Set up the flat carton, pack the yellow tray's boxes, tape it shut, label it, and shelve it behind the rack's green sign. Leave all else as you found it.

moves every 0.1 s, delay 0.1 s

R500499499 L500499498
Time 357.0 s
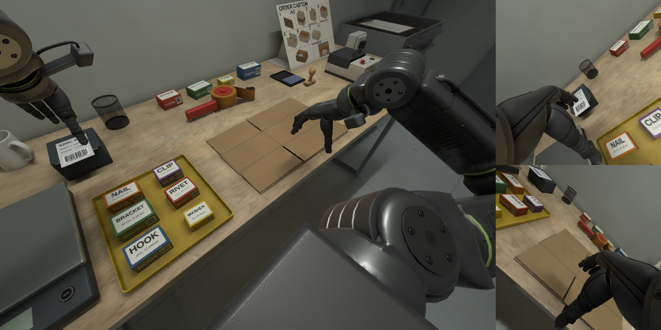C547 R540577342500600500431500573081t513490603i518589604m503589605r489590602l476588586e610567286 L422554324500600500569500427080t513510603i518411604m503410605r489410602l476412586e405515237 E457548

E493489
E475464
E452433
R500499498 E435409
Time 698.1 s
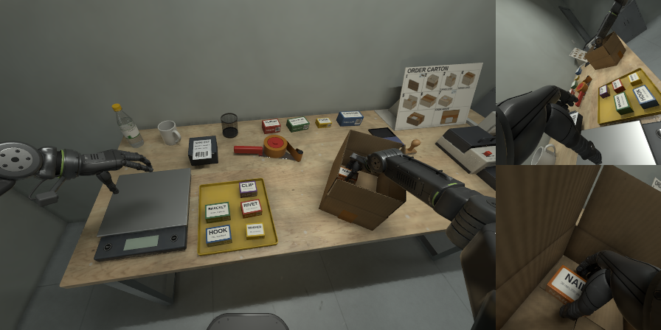C548 R604651376473596502543510590063t512501605i517577606m503577606r490578602l477576591e608578284 L427601327521597515421526444080t513510603i518411604m503410605r490410602l477412586e374564239 E500549

R501462499
R501455498
R501449498
R501442498
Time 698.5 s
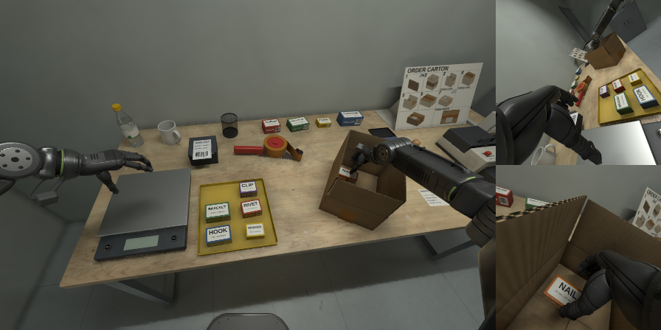C548 R604639376473596503543510590063t512502605i517577606m503577606r490578602l477576591e613572281 L427601327521597515421526444080t512510603i518411604m503410605r490410602l477412586e374564239 E500549

R501437499
R500437499500500501500e510474496
R499441499
R498453498500499500500
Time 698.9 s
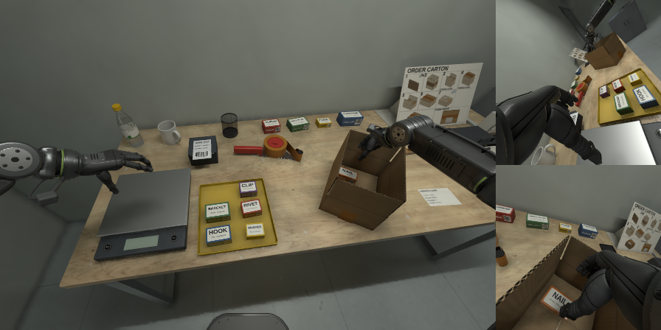C548 R604619376473596503543510590063t512502605i517577606m503577606r490578602l477576591e617564279 L427601327521597515421526444080t513510603i518411604m503410605r490410602l477412586e374564239 E500549

R497465498
R490479498499496498500
R481488497499494497500
R468493495499492495500
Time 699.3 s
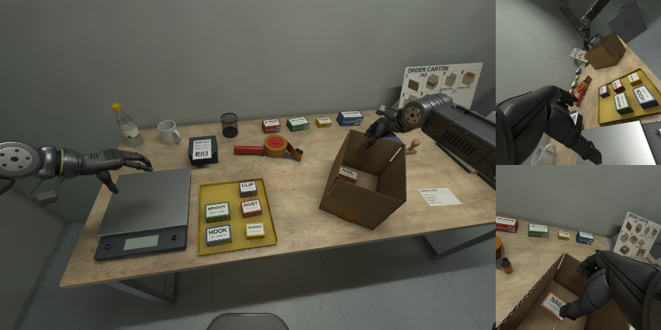C548 R602608376474596502541510591063t512502605i517577606m503577606r490578602l477576591e617561279 L427600327521597515421526444080t513510603i518411604m503410605r490410602l477412586e374564239 E500549

R456495493499492495500
R445496490499492495500
R437497489499491495500
R434497488499491495500e488499515
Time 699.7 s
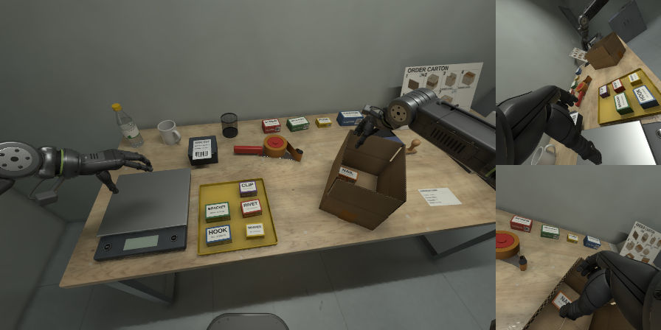C548 R588606374479598499534508594063t512502605i517577606m503577606r490578602l477576591e616561281 L427600327521597515421526444080t513510603i518411604m503410605r490410602l477412586e374564239 E500549

R433497487499491496500
R436498486499491496500
R439499487499492496500
R443502488499492495500
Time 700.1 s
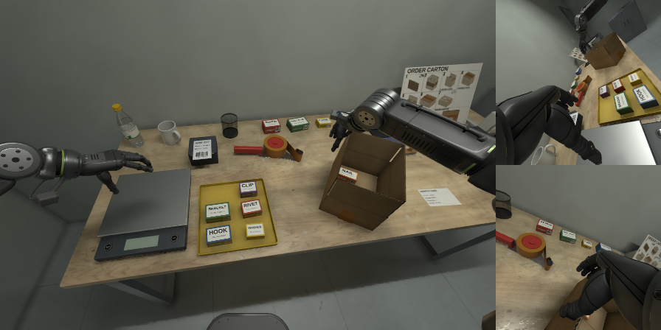C548 R567606369485599496524508597063t512502605i517577606m503577606r490578602l477576591e611561287 L427601327521597515421526444080t512510603i518411604m503410605r490410602l477412586e374564239 E500549

R446505490499492495500e477502522
R447508490499491495500
R447511491499491495500e474499523
R447516491499491495500e471497524
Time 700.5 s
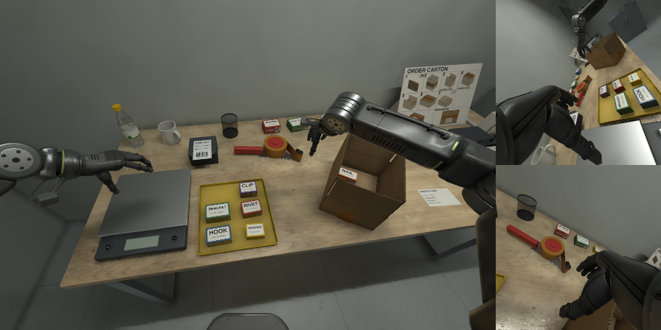C548 R549608366492599494516507598063t512502605i517577606m503577606r490578602l477576591e603562294 L427601327521597515421526444080t512510603i518411604m503410605r490410602l477412586e374564239 E500549

R447519491499491495500
R449523491499491496500
R451525491499491496500e465504520
R453527490499492496500e463501519
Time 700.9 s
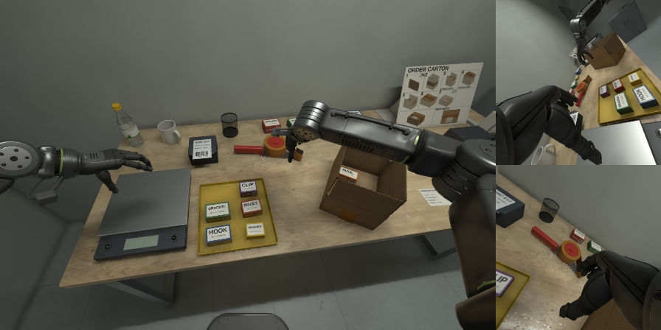C548 R532614364498600492506508599063t512502605i517577606m503577606r490578602l477576591e593562301 L427600327521597515421526444080t513510603i518411604m503410605r490410602l477412586e374564239 E500549

R454526491500492495500
R456527491500492495500
R457528491500492496500
R459530491500493497500
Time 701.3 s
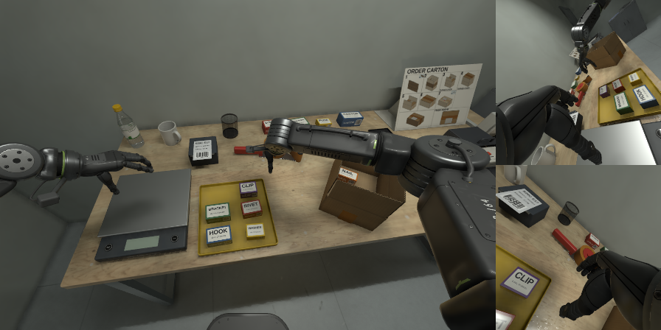C548 R517624361505600491497509600063t512502605i517577606m503577606r490578602l477576591e580566306 L427602327521597515421526444080t512510603i518411604m503410605r490410602l477412586e374564239 E500549

R460532490500494497500e462516508
R463534490500495497500
R468535492500495497500
R477534495500495498500
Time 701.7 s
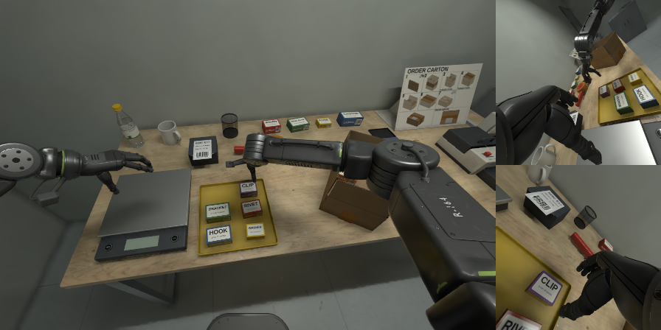C548 R503635358509599491491510599063t512502605i517577606m503577606r490578602l477576591e568570308 L427601327521597515421526444080t513510603i518411604m503410605r490410602l477412586e374564239 E500549

R487533497500496498500
R496533498
R500532499
R501528499
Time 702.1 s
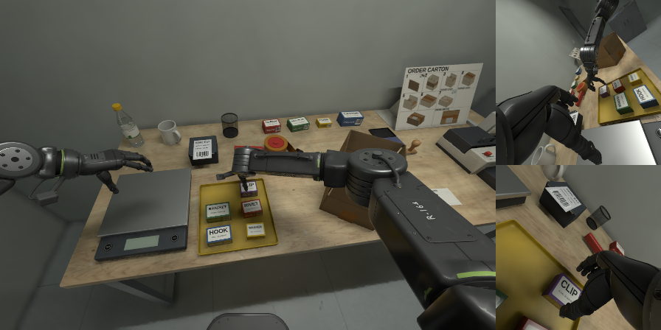C548 R499646358512599491487511599063t512502605i517577606m503577606r490578602l477576591e563577307 L427601327521597515421526444080t512510603i518411604m503410605r490410602l477412586e374564239 E500549

R501523498
R501518498
R501514499
R501510499
